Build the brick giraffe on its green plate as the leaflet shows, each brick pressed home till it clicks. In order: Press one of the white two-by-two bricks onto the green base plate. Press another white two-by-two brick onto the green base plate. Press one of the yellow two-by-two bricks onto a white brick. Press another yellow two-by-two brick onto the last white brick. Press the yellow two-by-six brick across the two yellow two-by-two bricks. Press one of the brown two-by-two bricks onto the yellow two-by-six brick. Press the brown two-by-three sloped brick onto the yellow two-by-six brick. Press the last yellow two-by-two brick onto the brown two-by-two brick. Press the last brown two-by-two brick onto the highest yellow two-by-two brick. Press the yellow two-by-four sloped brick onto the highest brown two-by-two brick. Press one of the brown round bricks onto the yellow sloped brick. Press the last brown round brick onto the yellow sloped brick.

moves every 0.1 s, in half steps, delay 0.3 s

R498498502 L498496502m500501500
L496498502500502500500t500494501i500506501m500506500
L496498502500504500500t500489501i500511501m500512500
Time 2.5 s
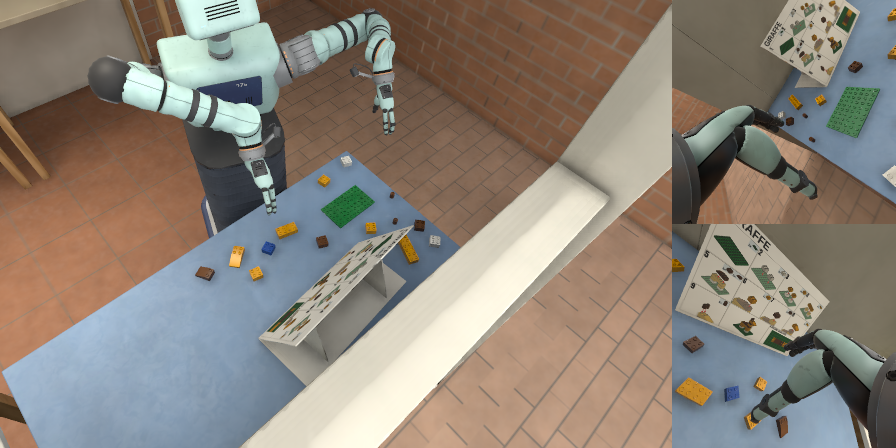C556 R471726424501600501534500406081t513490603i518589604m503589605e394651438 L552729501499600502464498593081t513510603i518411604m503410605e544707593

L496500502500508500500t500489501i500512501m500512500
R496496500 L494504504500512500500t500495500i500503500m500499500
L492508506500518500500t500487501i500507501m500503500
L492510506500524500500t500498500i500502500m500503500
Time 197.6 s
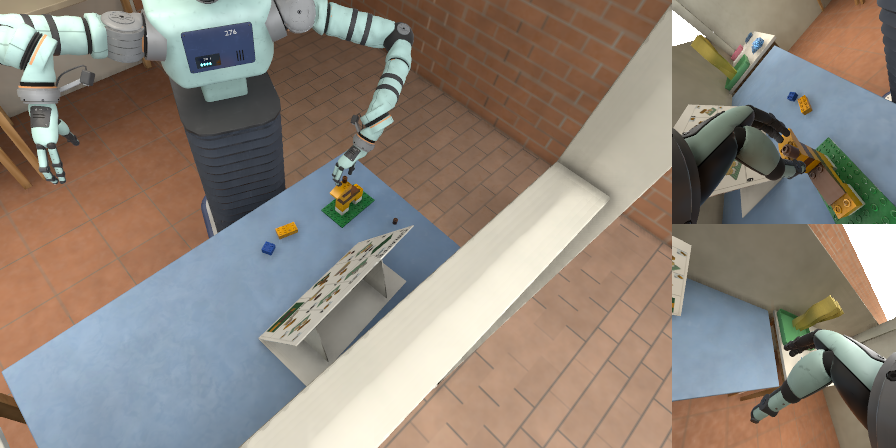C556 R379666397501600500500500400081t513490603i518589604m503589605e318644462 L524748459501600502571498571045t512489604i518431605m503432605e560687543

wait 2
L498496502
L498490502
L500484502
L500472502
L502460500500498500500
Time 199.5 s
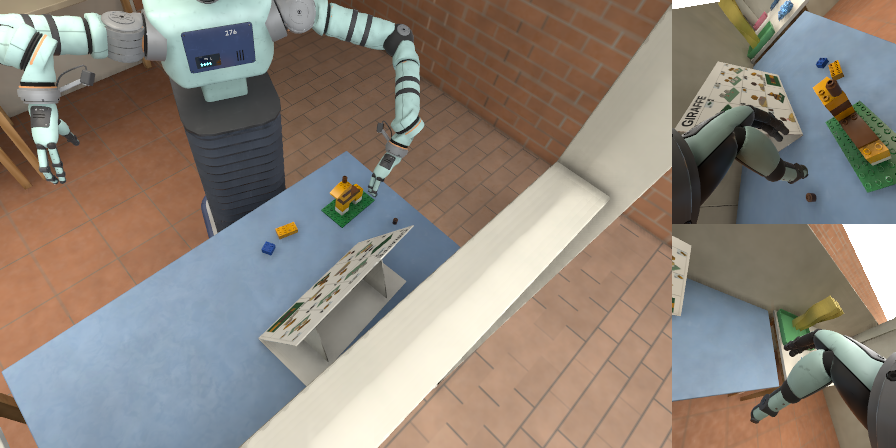C556 R379666397501600500500500400081t513490603i518589604m503589605e318644462 L552751450500600502549498587048t513491605i518430605m503431606e559690540

L545558488500486498500
L530558493500490498500
L516552499
L506542500
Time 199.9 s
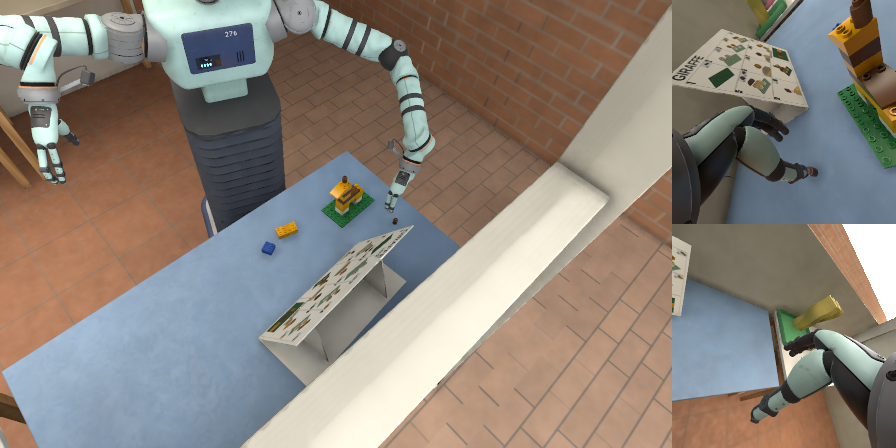C556 R379666397501600500500500400081t513490603i518589604m503589605e318645462 L565765447499600502539498592048t513491605i518430605m503431606e556699533

L500528502
L498516502
hold
hold
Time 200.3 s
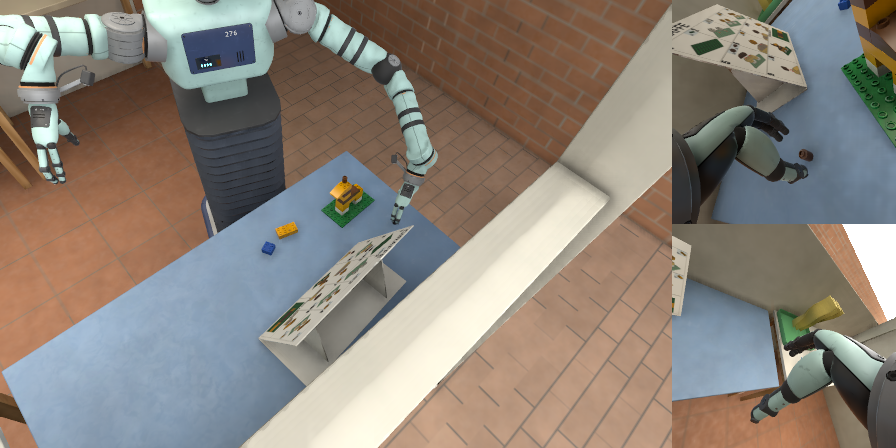C556 R379666397501600500500500400081t513490603i518589604m503589605e318645462 L568776446500600502536498593048t513491605i518430605m503431606e552705529

hold
L500498502t500494500i500505500m500505500
L500502502
L498506502i500505500m500505500
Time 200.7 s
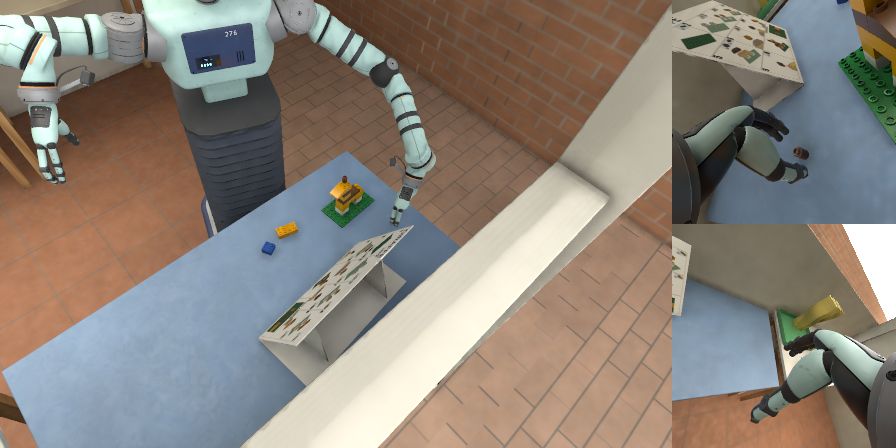C556 R379666397501600500500500400081t513490603i518589604m503589605e318645462 L568778446500600502536498593048t513491605i518430605m503431606e552706529

L498508500t500495500i500505500m500505500
L496510500t500496500i500505500
L496510502t500496499i500502500m500502499
L498510502t500499500i500501500m500501500
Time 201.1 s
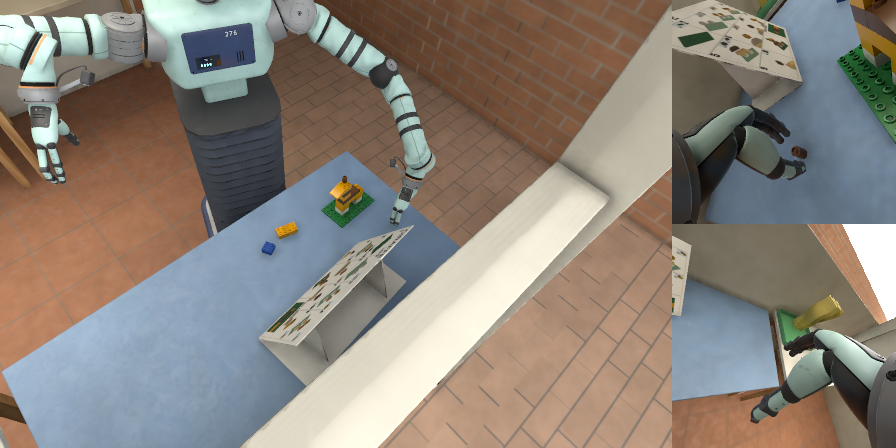C556 R379666397501600500500500400081t513490603i518589604m503589605e318645462 L568780446500600502536498593036t513485605i518436605m503437606e551707528

L498508502t500497500i500502500m500502500
L498506502t500494499i500504499m500503499
L498504502t499500500i500501500m501500500
Lt500502500i500499500m500499500
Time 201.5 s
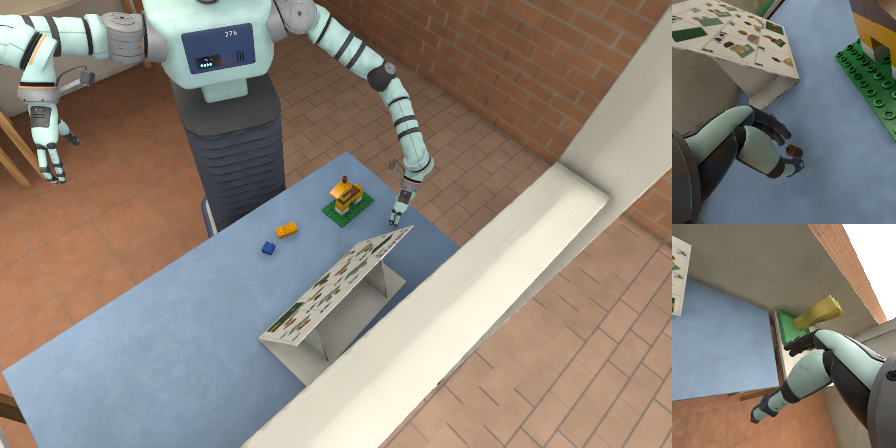C556 R379666397501600500500500400081t513490603i518589604m503589605e318645462 L568782446500600502536498593030t513482605i518439605m503439605e550709527

hold
hold
hold
Lt500497500i500502500m500502500
Lt500495500i500504500m500505500
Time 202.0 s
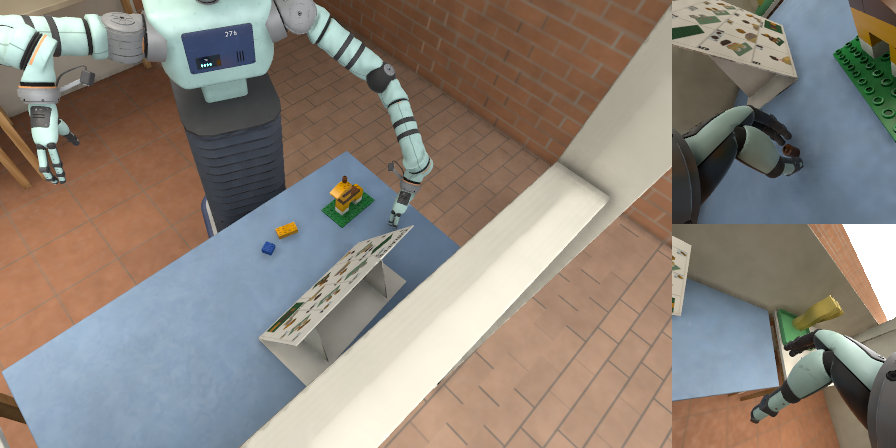C556 R379666397501600500500500400081t513490603i518589604m503589605e318645462 L567783446500600502536498593030t513482604i518440605m503439605e550709527

hold
Lt500496500i500504500m500505500
Lt500496500i500504500m500505500
Lt500496500i500504500m500505500
Lt500496500i500504500m500505500
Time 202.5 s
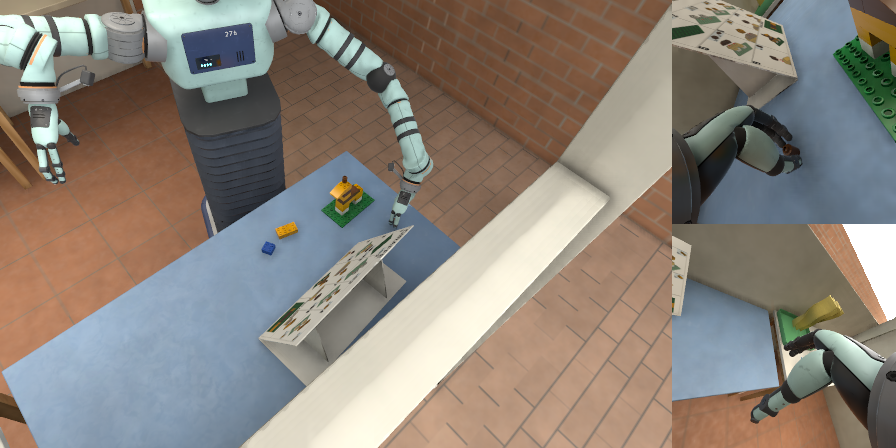C556 R379666397501600500500500400081t513490603i518589604m503589605e318645462 L568783446500600502536498593021t513477604i518444605m503444605e550709527

Lt500496500i500504500m500505500
Lt500498500i500504500m500503500
Lt500501500i500504500m500499500
Li500504500m500499499
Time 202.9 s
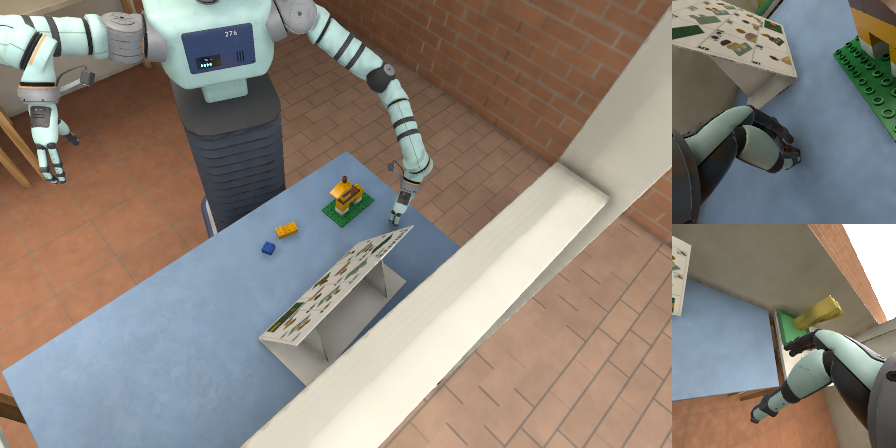C556 R379666397501600500500500400081t513490603i518589604m503589605e318645462 L568783446500600502536498593012t513473605i518448605m503450606e550709527

Li500505500
hold
Lt500494499i499501499m500502500
Li499501499
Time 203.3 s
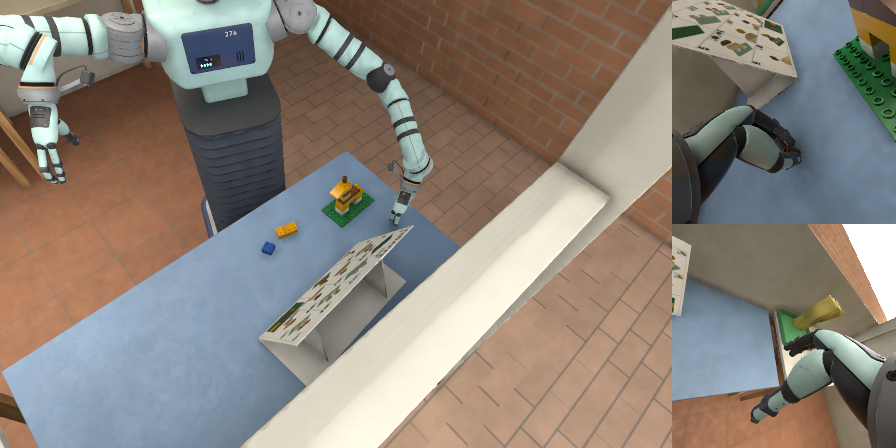C556 R379666397501600500500500400081t513490603i518589604m503589605e318645462 L568783446500600502536498593011t513475605i518453606m503449605e550709527

hold
Lt500499499i500497500m500499499
Lt500505500i501491501m500495500
Lt499508500i500487501m500492500
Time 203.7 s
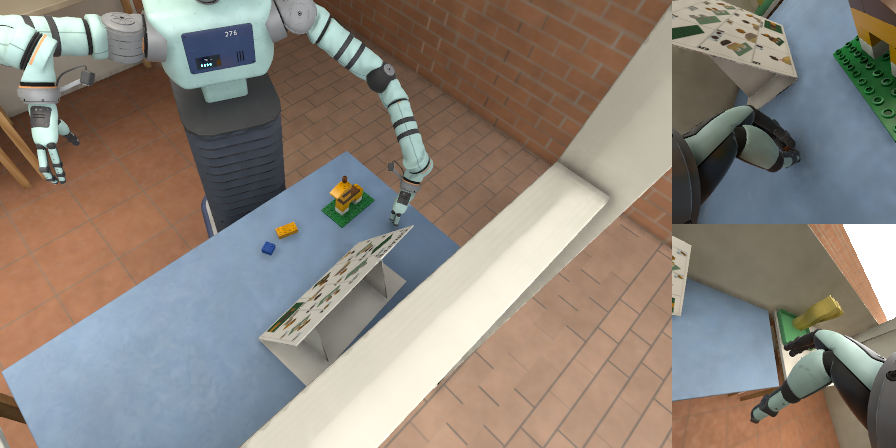C556 R379666397501600500500500400081t513490603i518589604m503589605e318645462 L567783446500600502536498593008t513472604i517454605m503449606e550709527

Lt499508500i500489500m500493500
hold
hold
hold
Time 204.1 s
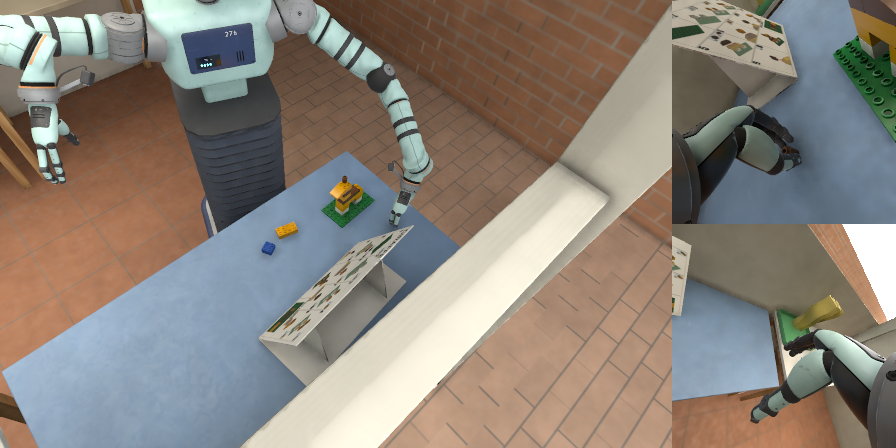C556 R379666397501600500500500400081t513490603i518589604m503589605e318645462 L568783446500600502536498593024t513478604i518443606m503442605e550709527

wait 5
L500496502
L502496500
L504496500
hold
hold
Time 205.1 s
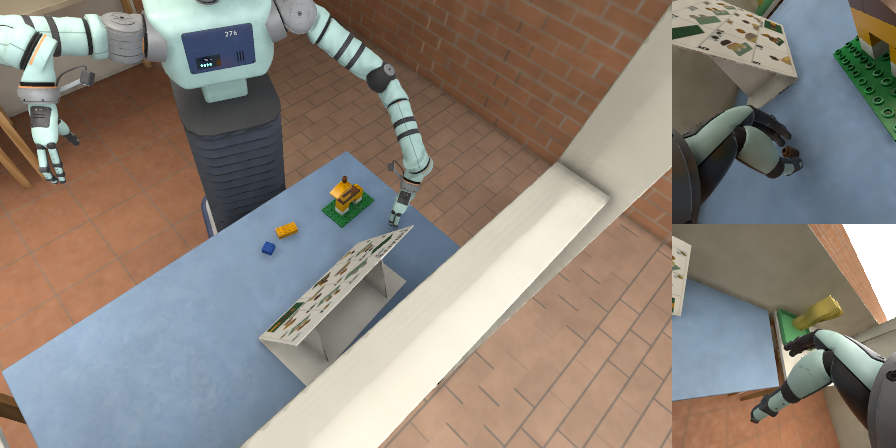C556 R379666397501600500500500400081t513490603i518589604m503589605e318645462 L568783446500600502536498593028t512481604i517440605m503440605e550709527

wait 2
L502496502
L504496500
hold
L500498502
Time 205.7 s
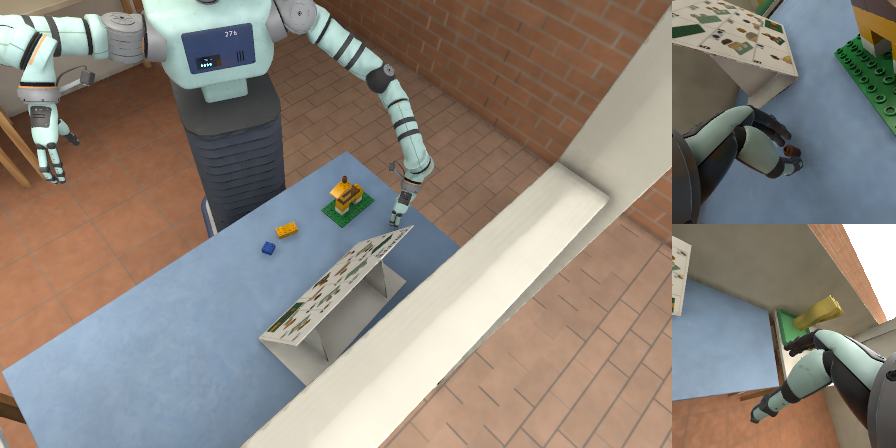C556 R379666397501600500500500400081t513490603i518589604m503589605e318645462 L568783446500600502536498593028t512481604i517440605m503440605e549710526

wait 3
Lt500495500i500504500m500505500
hold
Li500504500m500505500
Lt500496500i500504500m500505500
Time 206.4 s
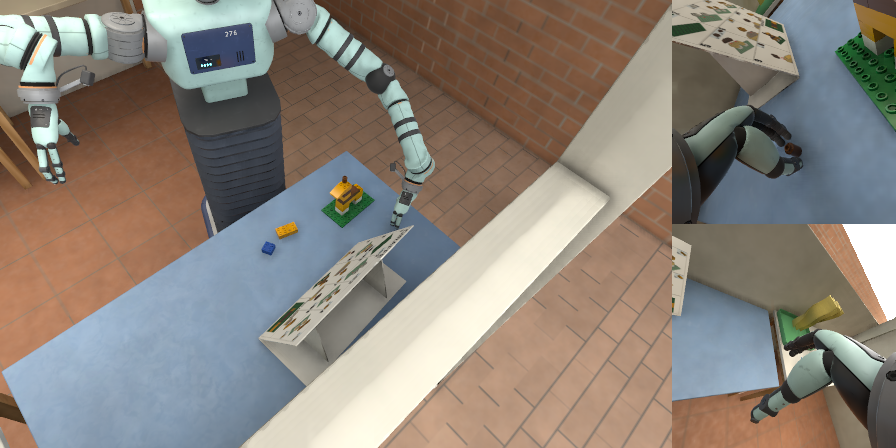C556 R379666397501600500500500400081t513490603i518589604m503589605e318645462 L569783446500600502536498593028t512481604i517440605m503441605e549710526

Li500504500m500505500
Lt500497500i500504500m500505500
Lt500497500i500504500m500505500
Lt500496500i500504500m500505500
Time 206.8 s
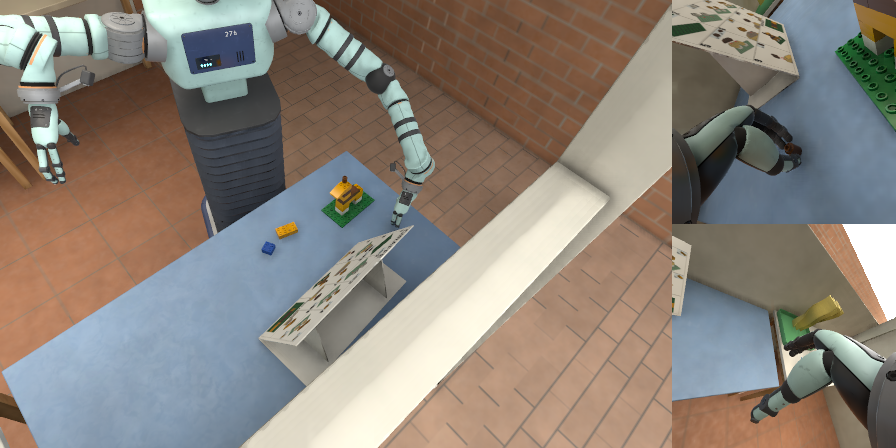C556 R379666397501600500500500400081t513490603i518589604m503589605e318645462 L569783446500600502536498593016t512475604i517445605m503447605e549710526

Lt500501500i500501500m500505500
Lt500497499i500502499m501501499
Lt501492497i500504498m501501498
Lt501490497
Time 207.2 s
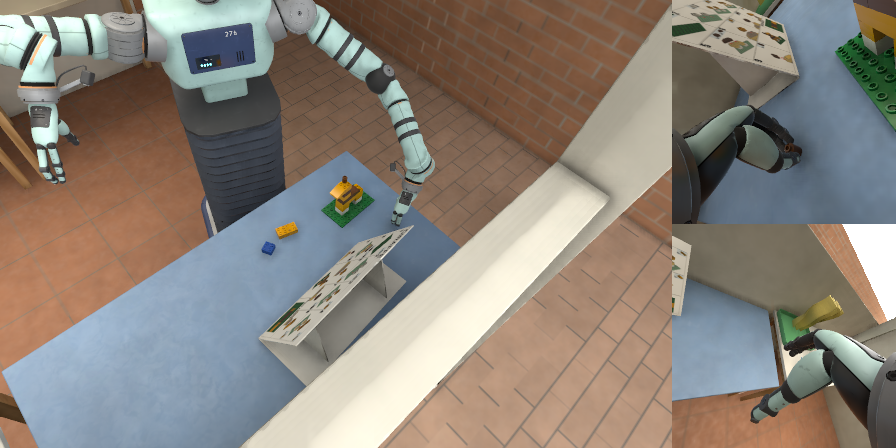C556 R379666397501600500500500400081t513490603i518589604m503589605e318645462 L569783446500600502536498593010t513473605i518449606m503452606e549710526

Lt501493498i500503499
Lt500494499i500504499m500503499
hold
hold
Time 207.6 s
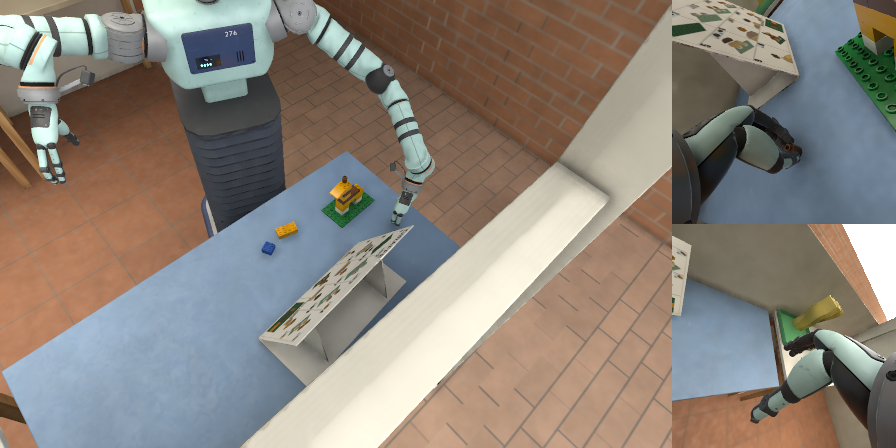C556 R379666397501600500500500400081t513490603i518589604m503589605e318645462 L569783446500600502536498593009t513472604i518449605m504452605e549710526

hold
L500492502
L500486502
L498476502
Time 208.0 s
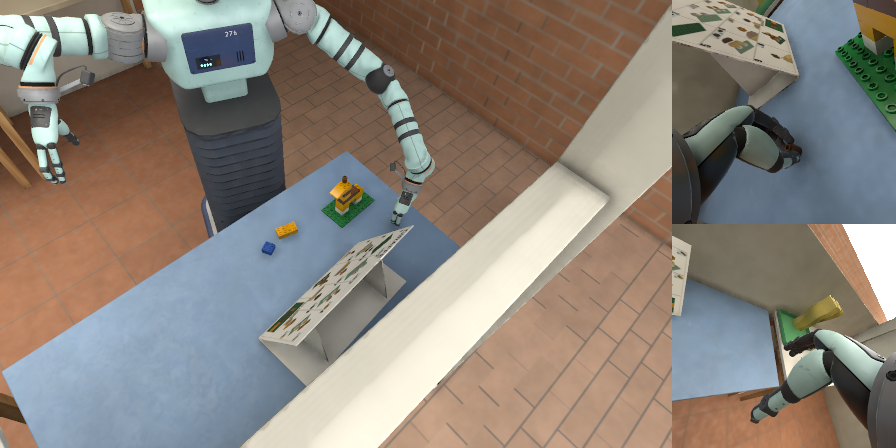C556 R379666397501600500500500400081t513490603i518589604m503589605e318645462 L569783446500600502536498593009t513473604i518449605m504452605e549710526

L498464502
L498450502
L498436502t501493498m500502499e521460517
L490428504t501492498i499505499
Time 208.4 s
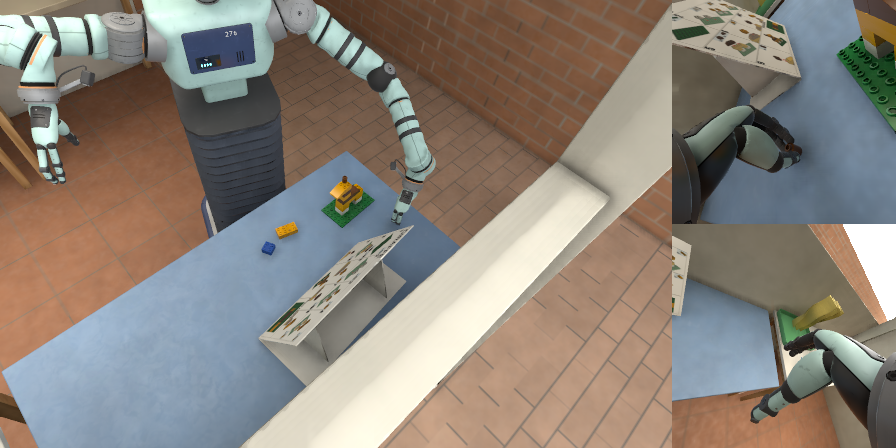C556 R379666397501600500500500400081t513490603i518589604m503589605e318645462 L569780446500600502536498593009t513473604i518449605m504452605e551707528

L476424507500504500500t501491497m500503499
L464422511500506500500
L457420512500506502500i500506498
L457424512500508502500
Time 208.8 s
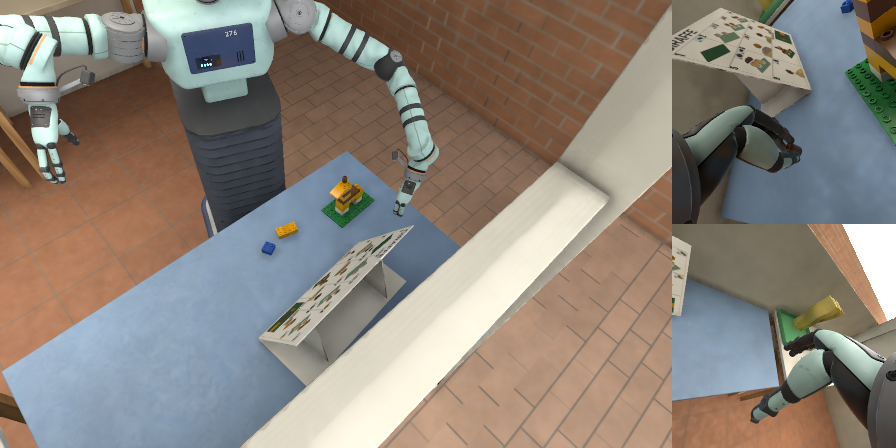C556 R379666397501600500500500400081t513490603i518589604m503589605e318644462 L567766446501600502536498593009t513472604i518449605m503452605e557697534

L453428512500508502500
L443438514500510502500
L431456515500512502500e506466512
L421468519500514502500
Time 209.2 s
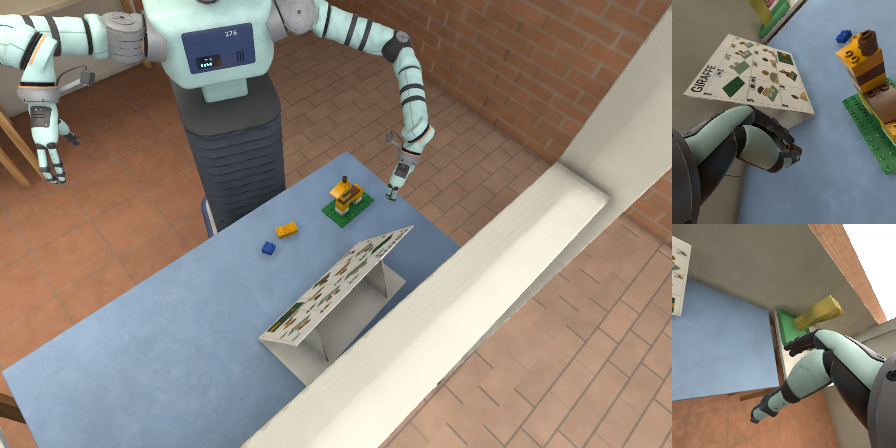C556 R379666397501600500500500400081t513490603i518589604m503589605e318645462 L558750448501600502541498591009t513472604i518449605m503452605e560687540

L417474521500514502500
L421478519500512502500
L429482517500512502500
L445494514502510502500
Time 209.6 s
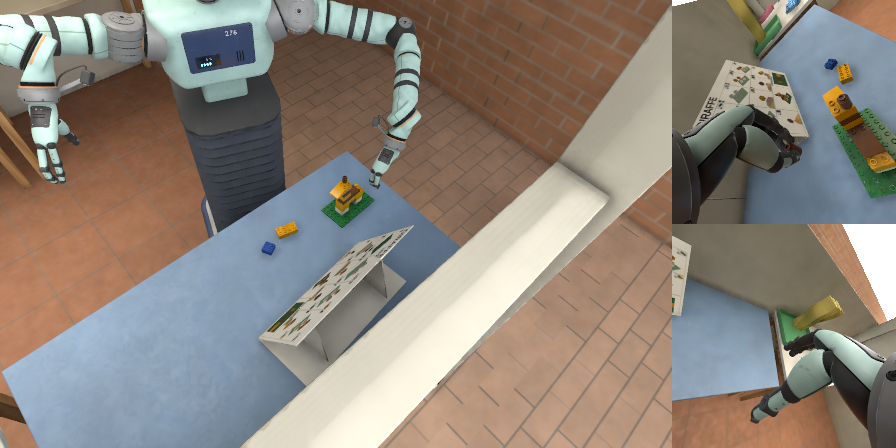C556 R379666397501600500500500400081t513490603i518589604m503589605e318644462 L543741452502600501549498587008t513472604i518449605m503452605e561680543

L468510509
L486518505500502500500t501494498i499505498
L496516504t501495499i499504499m500502499
L498510502500502502500
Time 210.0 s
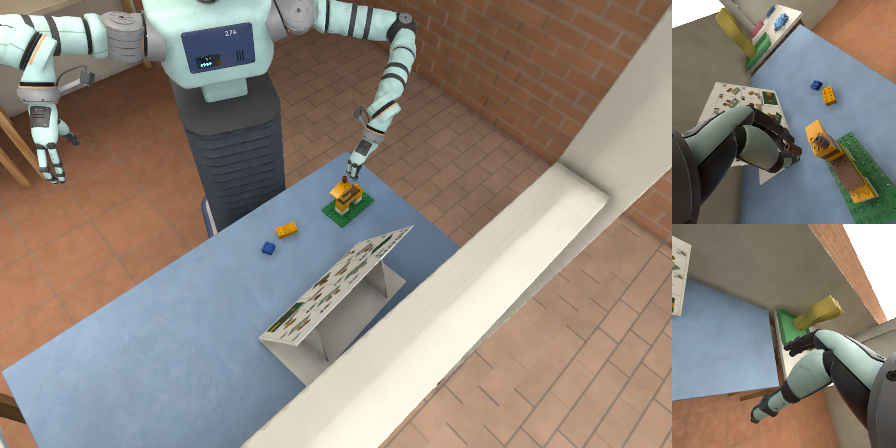C556 R378666397501600500500500400081t513490603i518589604m503589605e318644462 L529739455501600502555498584008t513472604i518449605m503452605e561680542

hold
hold
hold
L498500502498500500500
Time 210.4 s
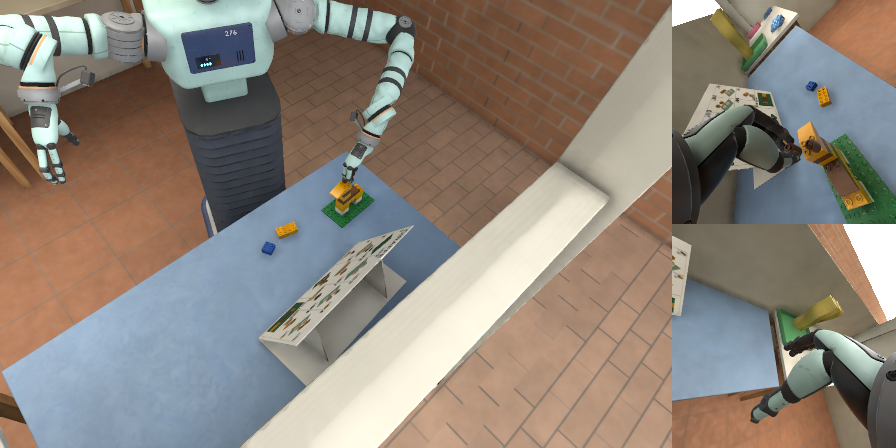C556 R379666397501600500500500400081t513490603i518589604m503589605e318644462 L528743455500600502556498583009t513472604i518449605m503452605e561682542

L498502504
L498504504498500500500
L498506504498500502500
L496506504496500502500
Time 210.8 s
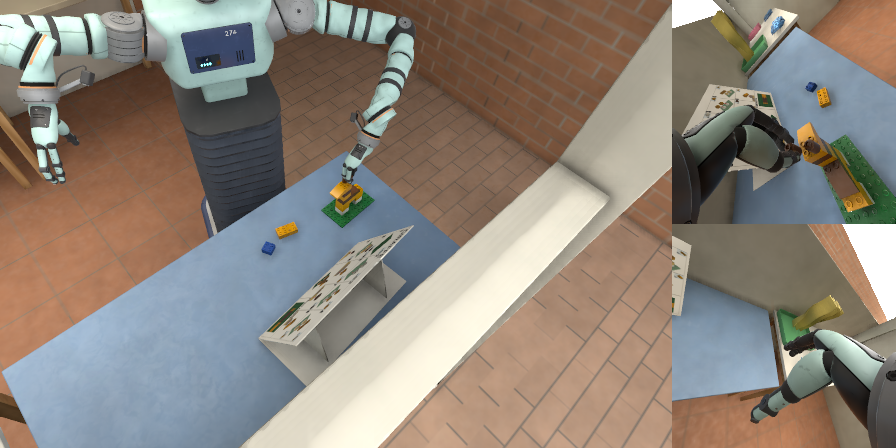C556 R379666397501600500500500400081t513490603i518589604m503589605e318644462 L528743455500600501556499583009t513472604i518449606m503452605e561682542

L496506504
L498506502t499495498
L500504502
L500502502
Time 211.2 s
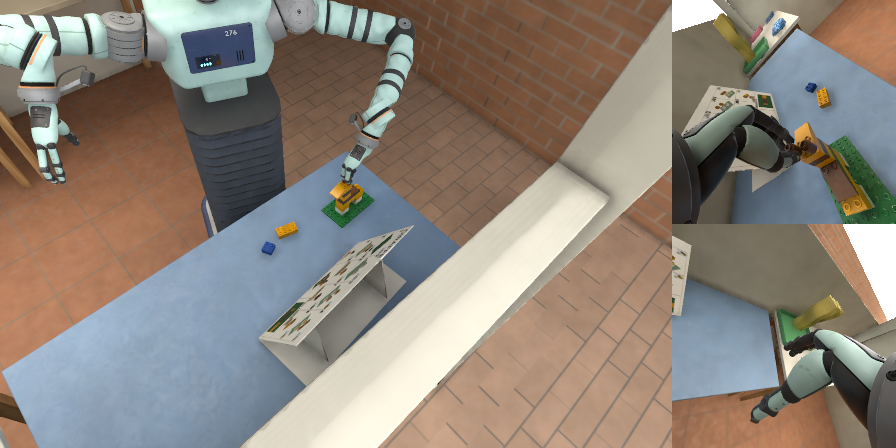C556 R379666397501600500500500400081t513490603i518589604m503589605e318644462 L527745455500600499556501583009t513472604i518449606m503452605e561683543

hold
L498500502
hold
L500498502
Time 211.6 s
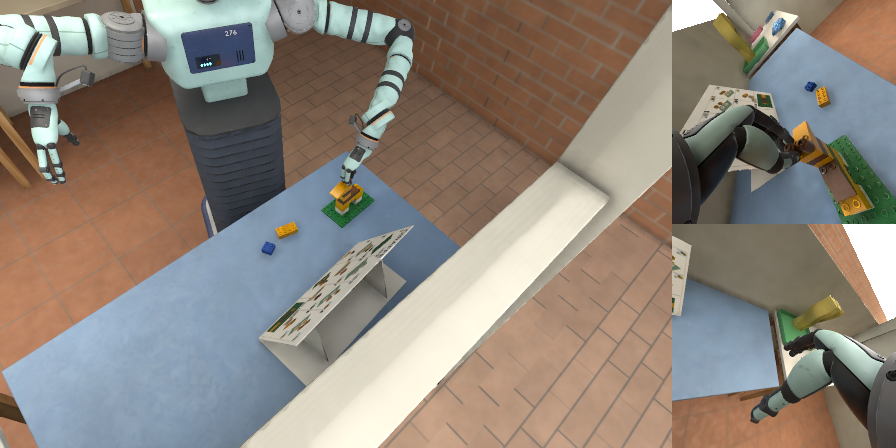C556 R379666397501600500500500400081t513490603i518589604m503589605e318644462 L527746455500600499556501583009t512473604i518449605m503452605e561684543

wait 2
L500498502
L500500502
hold
L500500502
hold
